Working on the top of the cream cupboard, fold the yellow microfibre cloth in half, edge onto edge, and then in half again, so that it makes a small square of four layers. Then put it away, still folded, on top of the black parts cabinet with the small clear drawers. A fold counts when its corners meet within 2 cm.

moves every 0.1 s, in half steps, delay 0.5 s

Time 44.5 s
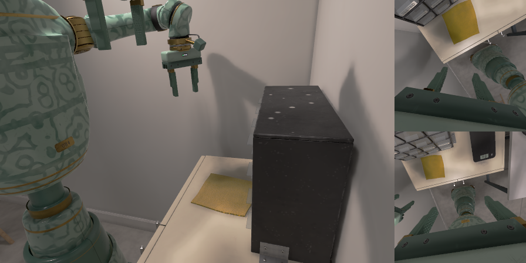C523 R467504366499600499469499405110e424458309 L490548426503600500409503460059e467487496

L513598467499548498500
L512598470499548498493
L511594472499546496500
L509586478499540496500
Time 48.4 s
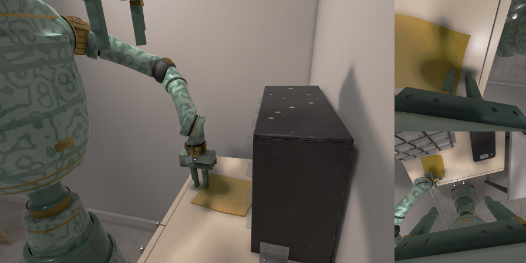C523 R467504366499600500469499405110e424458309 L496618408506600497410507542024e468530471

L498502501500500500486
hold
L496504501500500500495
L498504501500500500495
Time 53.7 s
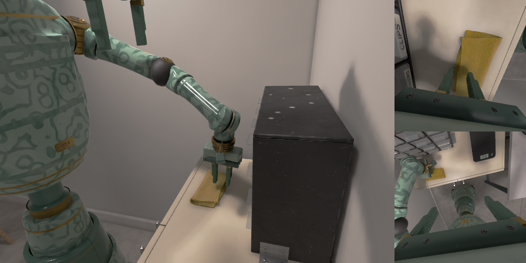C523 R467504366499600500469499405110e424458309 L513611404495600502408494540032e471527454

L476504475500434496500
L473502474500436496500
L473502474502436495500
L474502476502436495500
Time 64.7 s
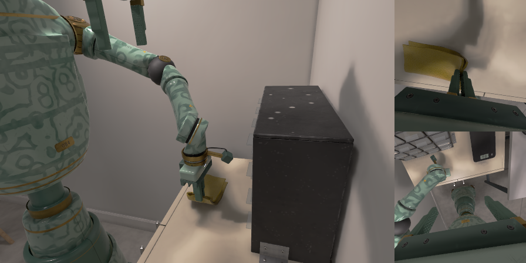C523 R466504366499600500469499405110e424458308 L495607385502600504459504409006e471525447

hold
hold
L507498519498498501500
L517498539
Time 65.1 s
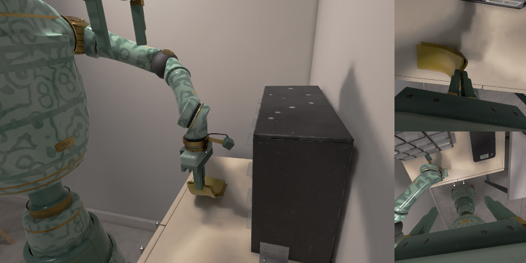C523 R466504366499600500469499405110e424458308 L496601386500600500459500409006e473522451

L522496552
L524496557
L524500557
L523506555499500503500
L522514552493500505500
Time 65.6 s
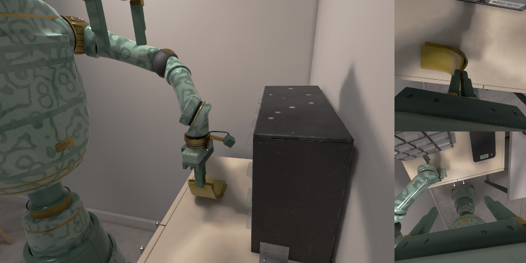C523 R466504366499600500469499405110e424458308 L497601390500600500460500408006e473521455

L519524544489500504500
L513530534491500504500
L509532524
L506532517
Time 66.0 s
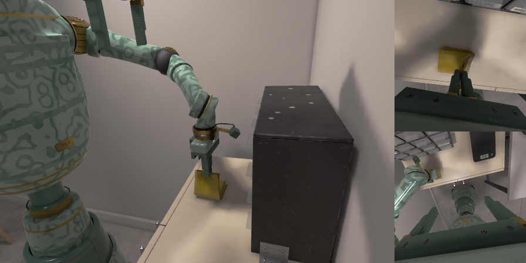C523 R466504366499600500469499405110e424458308 L503601403499600499460499408006e473521465

L505528513499500498516
L502516506
hold
hold
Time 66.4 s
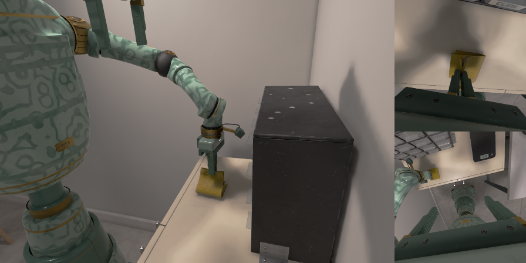C523 R466504367499600500469499405110e424458308 L506608411496600493460492409006e470524470

L501498502502500499519
L504494509500500494500e502488512
L505488513499500487518
L504474511503498480500
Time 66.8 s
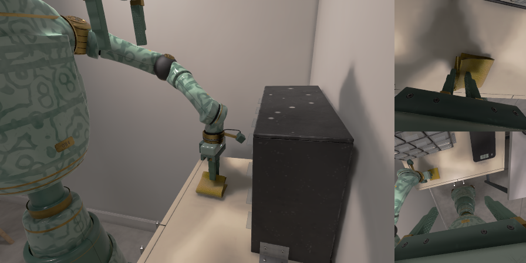C523 R466504366499600500469499405110e424458309 L507612412497600493460492409022e469527470

L501464502502498471500
L496472484496500467500
L492486467488500468500
L490494461484500470500
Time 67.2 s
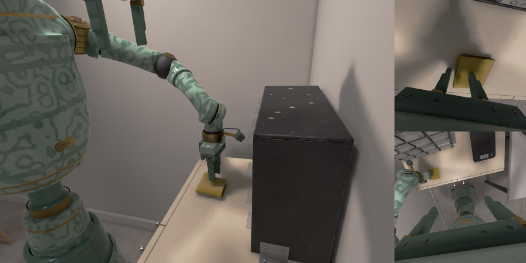C523 R467504366499600500469499405110e424458308 L508611414502600493460494409059e470525473

L488498464486500473500
L492508473491500482500
L494520485495502491500
L498516494
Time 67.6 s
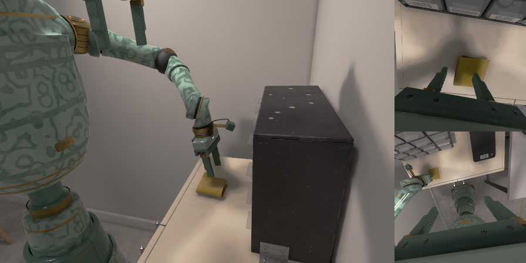C523 R466504366499600500469499405110e424458308 L507605411525596490460501408059e469522479

L498504501499500498500
hold
hold
L500500500
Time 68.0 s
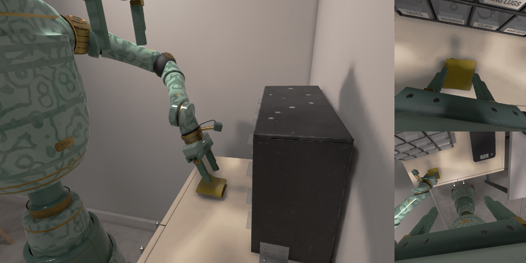C523 R466504366499600500469499405110e424458308 L506607405538591483460499408059e467527479

L500504500
L500508500
L500510500
L498510501
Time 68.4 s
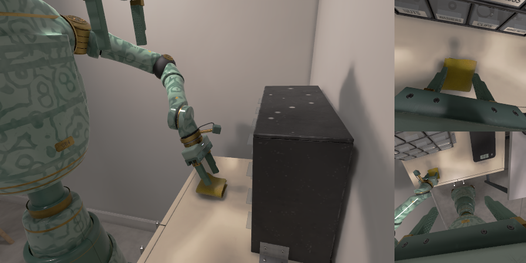C523 R466504366499600500469499405110e424458308 L506608405538591482460499408059e467527479

L498510501
L501510502502500499500
L501510502
L500510500
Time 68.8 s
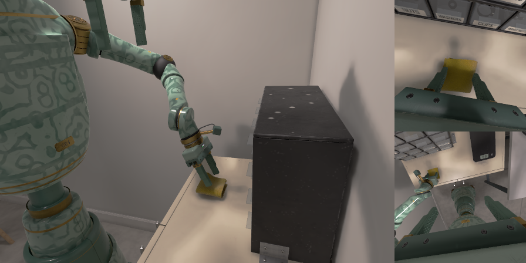C523 R466504366499600500469499405110e424458308 L506609405538591483460499408059e467528478

L500510500
L498510501
L498508501
L498508501
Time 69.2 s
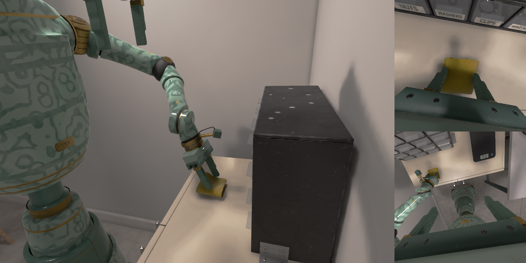C523 R466504366499600500469499405110e424458308 L506612405539591483460500408059e466529477

L500510500
L501510502
L498510501
L498512501
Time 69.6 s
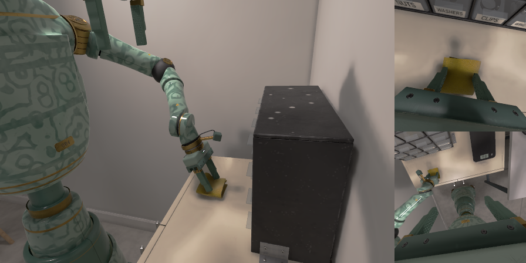C523 R466504366499600500469499405110e424458308 L506614405539591483460500408059e466531477

L500498500
hold
hold
hold
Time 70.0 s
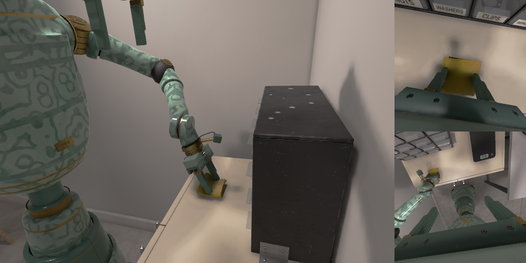C523 R466504366499600500469499405110e424458308 L506615405539591483460500408059e465531476

hold
hold
L498504501500500500490
L498504501500500500490
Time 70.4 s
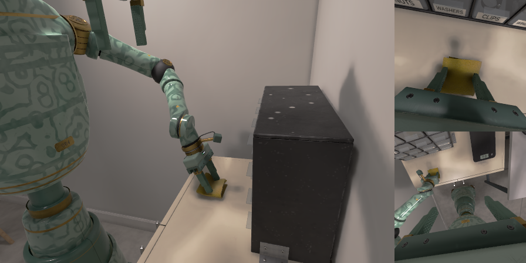C523 R466504366499600500469499405110e424458308 L506615405539591483460500408059e466531476

L498504501500500500490
L500504500500500500490
L500502500500500500490
L498502501501500502490
L498504501501500502490
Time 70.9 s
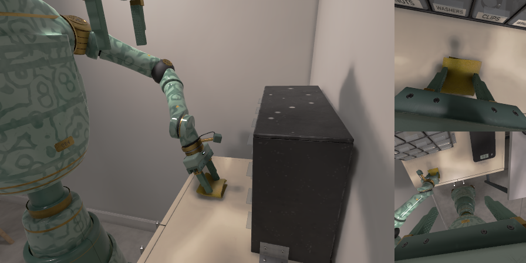C523 R466504366499600500469499405110e424458308 L506615405539591483460500408049e465531476

L500504500500500500490
L500504500500500500490
L499500503500500500490
L499488503500500500491
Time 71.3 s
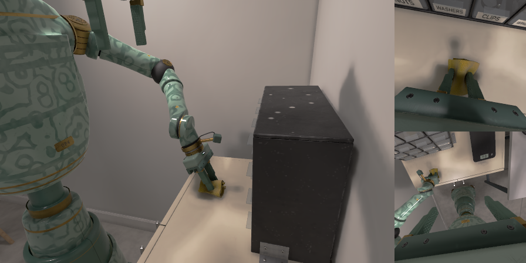C523 R466504366499600500469499405110e424458308 L506615405539591483460500408030e465531476

L501474502500500500492
L500460500500500500492
L499452498500500500492
L499456498500500500493
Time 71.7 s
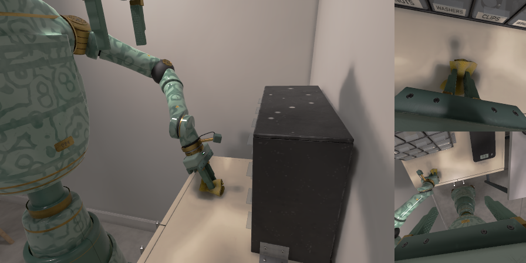C523 R466504366499600500469499405110e424458308 L506615405539591483460500408017e465531477

L500468500
L500482500
hold
hold
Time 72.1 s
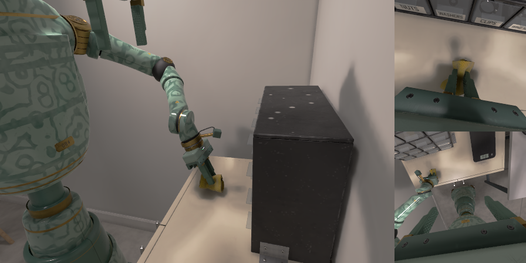C523 R466504366499600500469499405110e424458308 L506608405539591483460500408015e466528479

hold
L502478499
L506454498
L510432498e514460508
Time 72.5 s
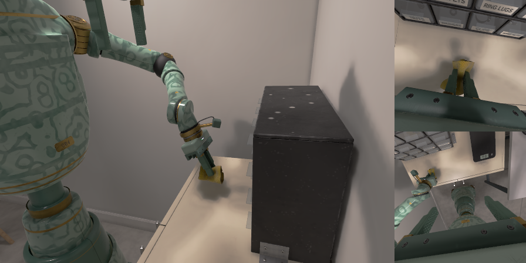C523 R466504366499600500469499405110e424458308 L506603405539591483460500408015e467526480

L512416498501498502500
L512404498
L514400497500498500500
L516400496500498500500
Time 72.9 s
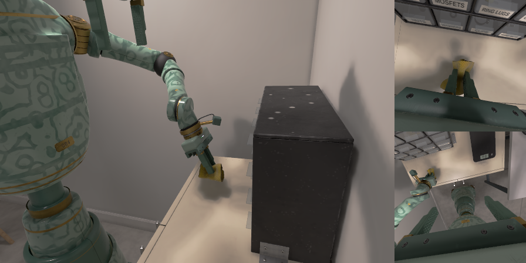C523 R467504366499600500469499405110e424458308 L507598405539591483460500408015e468524481

L516400496
L514400497500498500500
L514400497
L518400497500498500500
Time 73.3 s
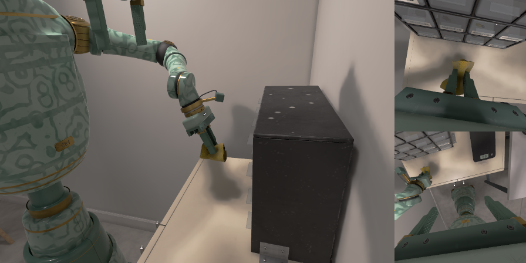C523 R466504366499600500469499405110e424458308 L510578405539591483461500408015e471513483

L524400495
L536406493501496502500
L548414492
L566432488
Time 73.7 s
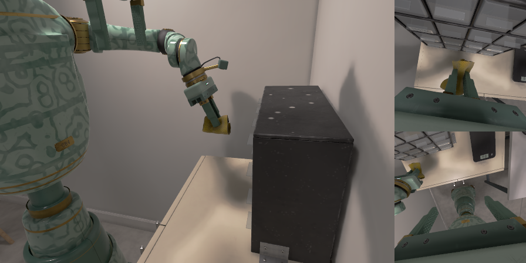C523 R466504366499600500469499405110e424458308 L513556404539591484462500408015e473502484

L582450486
L591470485
L597486485
L599498484
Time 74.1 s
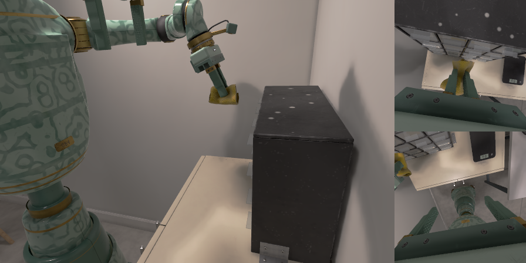C523 R466504366499600499469499405110e424458309 L521535403538591485463500407015e474492480

L594504484
L579516487
L557526491
L533532496
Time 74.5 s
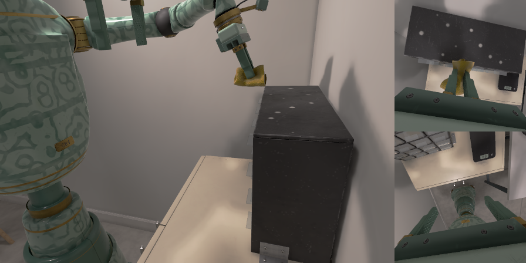C523 R466504366499600499469499405110e424458309 L540528399537591485463499407015e477490466

L515534499500498496500
L504524500
hold
hold
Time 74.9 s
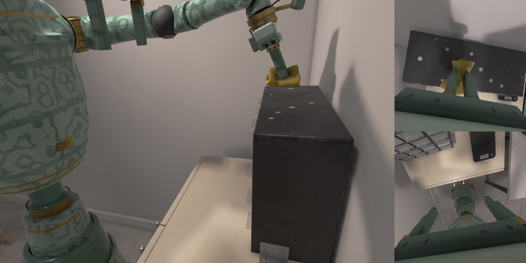C523 R467504366499600499469499405110e424458309 L557531396537591484463499407015e477491447

hold
hold
hold
L499504503
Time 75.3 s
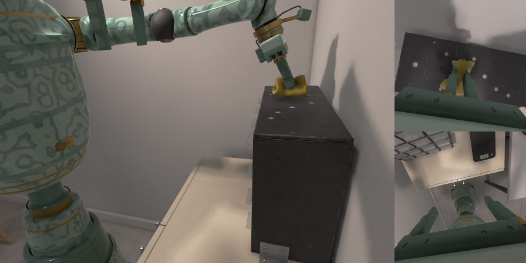C523 R467504366499600500469499405110e424458308 L559536396539591485464500407015e477493445

L499506503
L500506500
L500508500
L498508501
L499508503
L499508503500498500500
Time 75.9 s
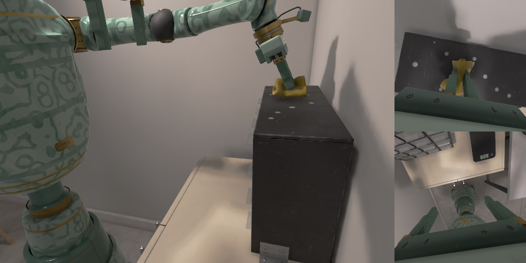C523 R466504366499600500469499405110e424458308 L559537396539591485464500407015e477493445

L498508501
L498510501
L500498500
hold
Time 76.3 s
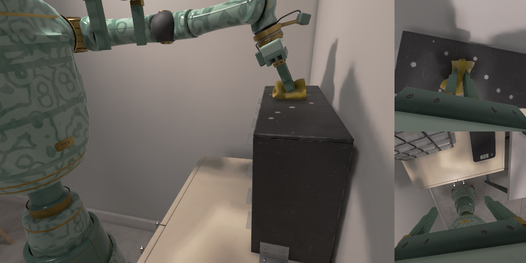C523 R466504366499600500469499405110e424458308 L559538396539591485464500407015e477494445

hold
hold
L498500501
hold
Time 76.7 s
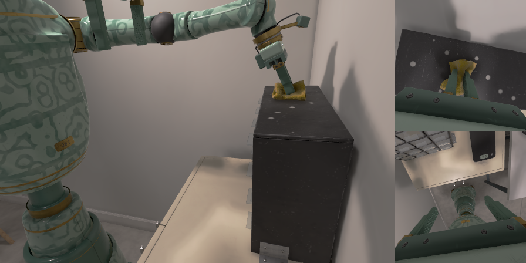C523 R466504366499600500469499405110e424458308 L559539397540591485464500407015e477495445

L500500500500500500511
hold
L497500499500500500518
L498500501
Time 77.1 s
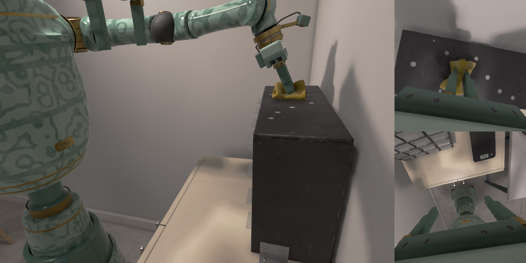C523 R466504366499600500469499405110e424458308 L559539397539591485464500407015e477495445

L501500502500500500518
L500500500
hold
hold
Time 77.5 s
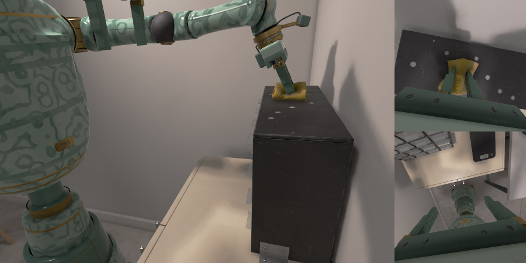C523 R466504366499600500469499405110e424458308 L559539396539591485464500407044e477495445

L498496501500500500503
L494482502
L490462502500500500514
L477444507
L460432513500500500521
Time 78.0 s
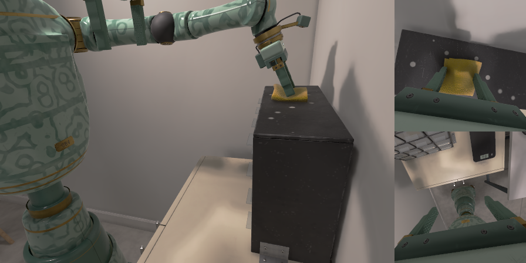C523 R466504366499600500469499405110e424458308 L559539397539591485464500407062e477495445

L442436517
L429450522500500500510
L436464522
L451478517
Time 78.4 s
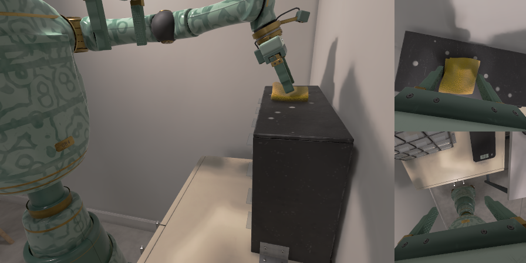C523 R467504366499600500469499405110e424458308 L557534397539591485464500407079e477492450

L471488507
hold
L498500501
L498500501501500502500
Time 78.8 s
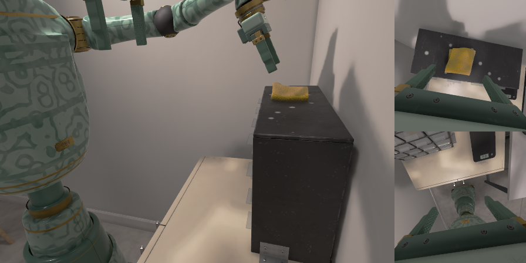C523 R466504366499600500469499405110e424458308 L545521401541590485464500407110e477489466

hold
hold
hold
hold
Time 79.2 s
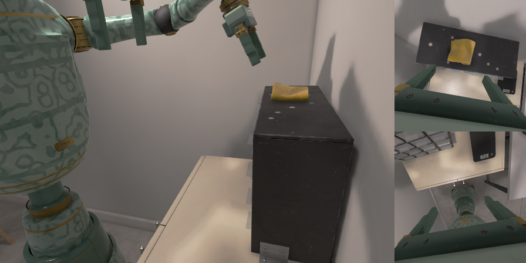C523 R466504366499600500469499405110e424458308 L540519402540590485464500407110e477488469

hold
hold
hold
hold
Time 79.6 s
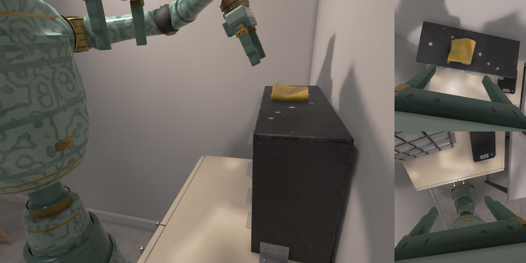C523 R466504366499600500469499405110e424458308 L540519403539591485464500407110e477488468

hold
hold
hold
hold
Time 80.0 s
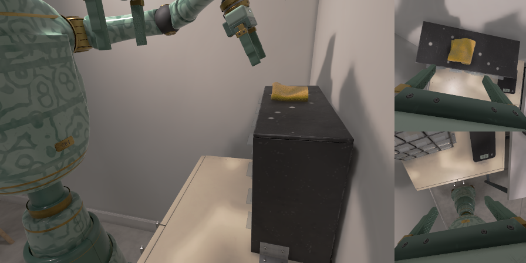C523 R466504366499600500469499405110e424458308 L540519403539591485464500407110e477488468

hold
hold
hold
hold
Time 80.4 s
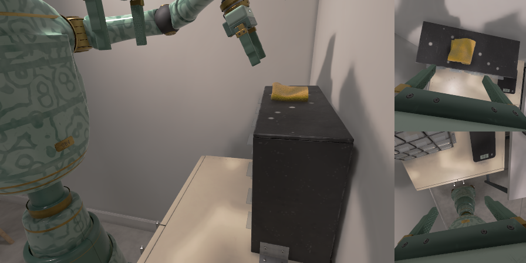C523 R466504366499600500469499405110e424458308 L540519403539591485464500407110e477488468

done
